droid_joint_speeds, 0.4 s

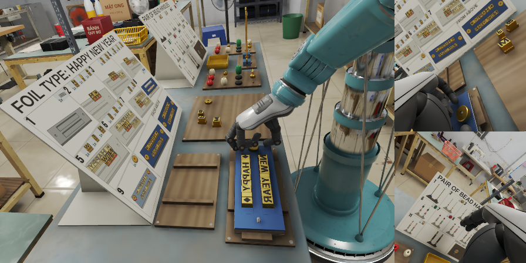R joints 42 8 -35 118 8 -114 38, 464 -89 320, 0 0 -100, 100 0 0, 96, tips 15 -12 123, 21 106 124, 4 106 125. L joints 0 70 -62 114 -14 -58 115, 260 389 17, 0 0 -100, -88 -48 0, 26, tips 16 -19 106, 16 -75 108, 6 -44 74. Torso joints 426. Base. Camera 170 821 379, 38 -73 -56, -92 -38 -13

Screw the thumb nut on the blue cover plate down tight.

[0.00, 0.00, 0.00, 0.00, 0.00, 0.00, 0.00, 0.00, 0.000, 0.000, 0.000, 0.000, 0.000, 0.000, 0.000, 0.000, 0.000, -0.01, 0.06, -0.02, -0.03, -0.10, 0.20, -0.09, 0.73, 0.000, 0.000, 0.000, 0.000, 0.000, 0.000, 0.000, 0.000, 0.000, 0.000, 0.000, 0.000, 0.000]
